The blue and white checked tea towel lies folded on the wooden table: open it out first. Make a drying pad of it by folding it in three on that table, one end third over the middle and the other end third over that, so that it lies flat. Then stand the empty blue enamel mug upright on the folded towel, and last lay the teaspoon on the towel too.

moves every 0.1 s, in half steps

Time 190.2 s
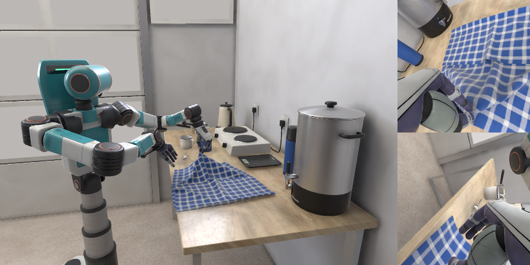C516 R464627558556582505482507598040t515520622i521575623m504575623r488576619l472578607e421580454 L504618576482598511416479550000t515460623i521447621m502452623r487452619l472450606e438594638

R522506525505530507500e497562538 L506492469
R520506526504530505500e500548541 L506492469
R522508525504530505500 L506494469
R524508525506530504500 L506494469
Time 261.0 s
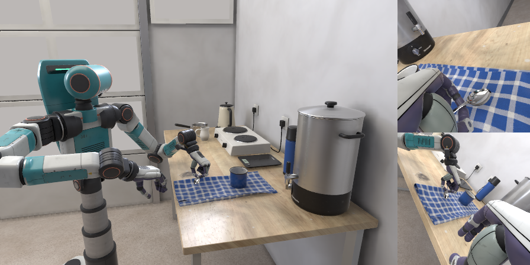C516 R458610453518597518568474568030t515525622i521570623m504570623r487570619l472572608e357565402 L499637525487597480415499553000t518459603i520448602m507467573r492471566l483469559e437630604

L507520462507504495500m500500504r499500502l501500503
L506522469511506491500l501500504
L503522477515508489500m500499503r500500502
L502522484513508490500l501499503
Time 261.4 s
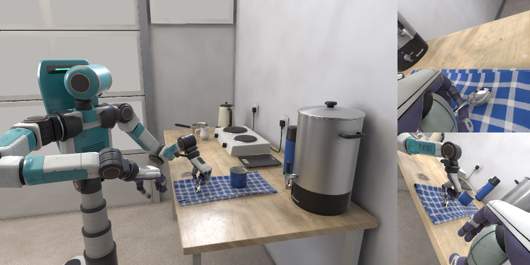C516 R458610453518597518568474568030t515525622i521570623m504570623r487570619l472572608e357565402 L500642519492599490418500557000t517459603i520448602m507467577r492471570l483470562e441630599

L500522491m500500502
L500522496502502499500m500500501
L499520498
L499516498
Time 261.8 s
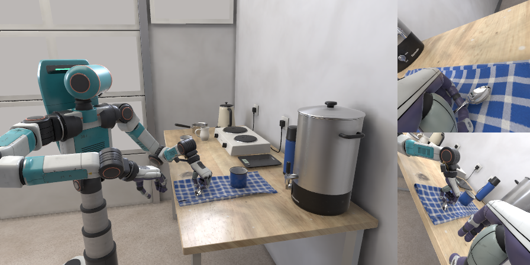C516 R458610453518597518568474568030t515525622i521570623m504570623r487570619l472572608e357565402 L501647518493599492419499558000t517459603i520448602m507467578r492471570l483469563e440631598

L500510500
hold
hold
hold
L498500501t501500500i500500499m500500501r500499500l501500502
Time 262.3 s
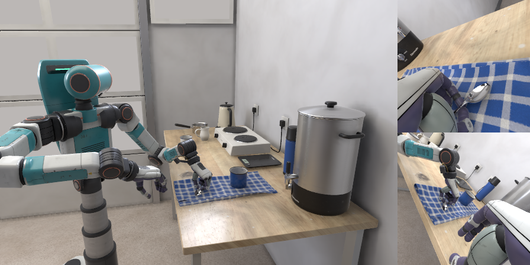C516 R458610453518597518568474568030t515525622i521570623m504570623r487570619l472572608e357565402 L501648518493599492419499558000t517459603i520448602m507467578r492471570l483469563e440631598

Lt500506501i499492502m500499503r500499503l500500504
L500500500t500513501i498484503m499498508r499499506l500499506
Lt499513500i497483503m499498507
Lt499510500l500498505
